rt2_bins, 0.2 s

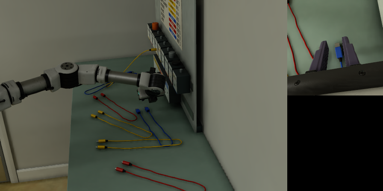R 887 263 71, -11 76 -64, 99 14 0, 28. Base. Camera 689 -1371 871, 10 90 -43, 99 -14 -6

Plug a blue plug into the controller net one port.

0 128 128 120 128 128 129 191 128 128 128
